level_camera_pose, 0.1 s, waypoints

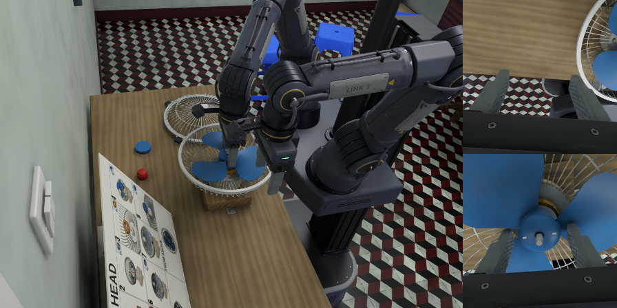R 55 722 742, -1 100 0, -22 0 98, 61. L 126 596 553, 0 100 0, -26 0 97, 69. Base. Camera 1678, 6 70 71, 100 -9 0
R514681435499600500478500598061 L532649388500600500474500597069 B500500500

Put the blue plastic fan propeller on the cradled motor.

R514681435500600500479500598058
